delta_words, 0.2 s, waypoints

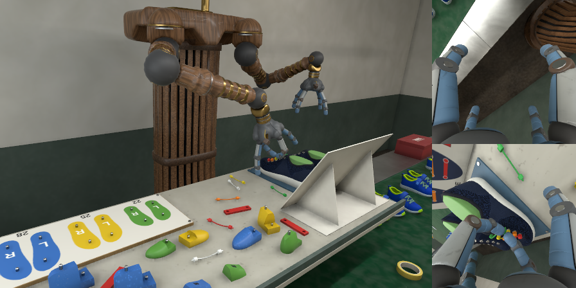R 280 447 1253, 41 90 16, -54 9 84, 4, tips 0 -12 164, 116 0 177, 0 12 164, -116 0 177. L 559 337 1800, 0 100 0, -79 0 -62, 195, tips 0 110 179, 110 0 179, 0 -110 179, -110 0 179. Base. Camera 557, 1 31 95, 100 -4 0

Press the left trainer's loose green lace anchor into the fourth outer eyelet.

R right 4 up 3 away 3 tipaway 2 cw 5 tipright 7 close 4t500506496i501500499m500492494r500500500 L right 1 tipaway 0 B500500500
